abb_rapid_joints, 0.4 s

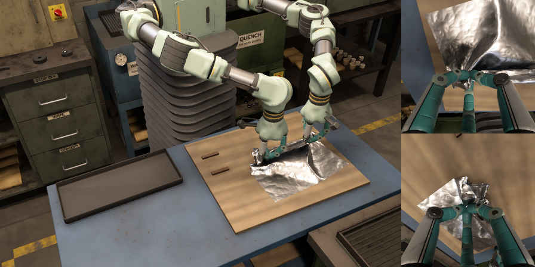R joints 98 8 -119 63 -93 82 96, 603 -64 73, -1 0 -100, -33 94 0, 0, tips 0 -10 144, 7 2 145, -7 1 144. L joints 89 14 -99 59 -116 97 -55, 622 101 71, -1 0 -100, 33 -94 0, 1, tips 0 11 144, 7 -2 144, -7 -2 145. Torso joints 380. Camera 1253 -711 921, -65 40 -64, 55 83 -4
T_ROB_R: MoveAbsJ [98.0,8.5,-119.0,63.3,-92.8,82.4,96.1], vmax, fine, tool0;
T_ROB_R: g_MoveTo 0.1;
T_ROB_R: Set_thumb [0.0,-10.2,143.7];
T_ROB_R: Set_index [7.1,1.6,144.6];
T_ROB_R: Set_middle [-6.6,1.4,144.1];
T_ROB_L: MoveAbsJ [88.6,14.0,-98.9,59.4,-115.9,97.4,-55.3], vmax, fine, tool0;
T_ROB_L: g_MoveTo 1.2;
T_ROB_L: Set_thumb [0.0,11.0,144.1];
T_ROB_L: Set_index [7.2,-2.0,144.1];
T_ROB_L: Set_middle [-7.1,-2.0,144.6];
Set_torso [379.8];

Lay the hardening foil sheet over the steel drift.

T_ROB_R: MoveAbsJ [94.1,6.5,-119.4,56.8,-93.0,81.1,93.0], vmax, fine, tool0;
T_ROB_R: g_MoveTo 23.3;
T_ROB_R: Set_thumb [0.0,9.2,131.1];
T_ROB_R: Set_index [-22.0,-12.6,120.2];
T_ROB_R: Set_middle [21.4,-12.3,120.7];
T_ROB_L: MoveAbsJ [85.8,10.5,-99.2,50.8,-115.6,95.1,-59.2], vmax, fine, tool0;
T_ROB_L: g_MoveTo 22.3;
T_ROB_L: Set_thumb [0.0,-8.8,131.3];
T_ROB_L: Set_index [-20.5,12.0,121.5];
T_ROB_L: Set_middle [21.0,12.3,120.9];
